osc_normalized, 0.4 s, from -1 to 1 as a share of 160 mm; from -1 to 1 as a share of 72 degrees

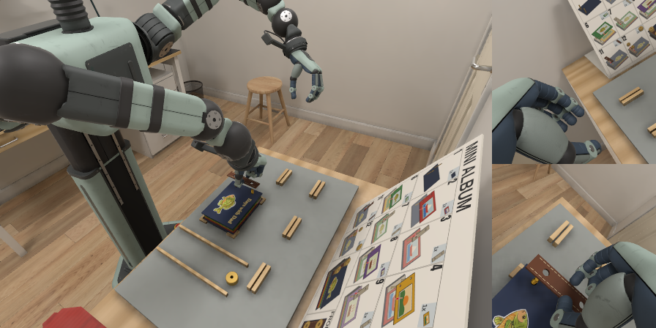R 465 -24 71, -19 -7 -98, 17 98 -11, 8, tips 14 24 91, 15 52 92, 5 38 54, -8 35 49. L 534 211 193, -7 -42 -91, -99 16 0, 30, tips 13 -18 104, 18 -61 105, 3 -61 105, -11 -61 102. Base. Camera 709 -464 534, -37 68 -63, 91 42 -8

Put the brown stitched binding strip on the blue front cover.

[0.001, 0.015, -0.044, -0.001, 0.003, 0.006, 1.00, 0.000, 0.000, 0.000, 0.000, 0.000, 0.000, 0.000, 0.000, 0.000, 0.000, 0.000, 0.000, 0.000, 0.000, 0.000, 0.000, 0.000, 0.000, 0.25, 0.000, 0.000, 0.000, 0.000, 0.000, 0.000, 0.000, 0.000, 0.000, 0.000, 0.000, 0.000, 0.000, 0.000, 0.000]
